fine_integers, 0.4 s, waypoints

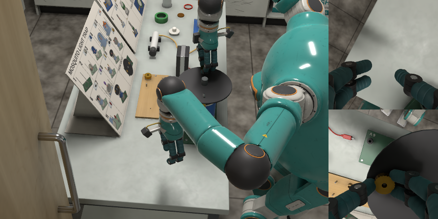R 343 20 216, 0 2 -100, -59 81 1, 16, tips 0 -17 145, 12 16 146, -12 16 146. L 352 349 151, 0 0 -100, 68 -74 0, 30, tips 0 24 145, 12 -23 146, -12 -23 146. Base. Camera 102 1163 1140, 23 -68 -69, -95 -32 1
34278,1955,21567,-9767,29810,235,1615,0,-1735,14502,1152,1604,14613,-1151,1575,14596,35224,34895,15063,-29248,-11369,27,2952,0,2367,14527,1152,-2265,14645,-1152,-2324,14621,0,0,0

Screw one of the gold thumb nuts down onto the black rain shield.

34004,1874,21573,4397,30992,169,158,0,-485,14009,1152,588,14252,-1151,761,14324,35218,34902,15088,-29252,-11371,15,2965,0,2356,14520,1152,-2298,14638,-1152,-2334,14615,-11,-14,2
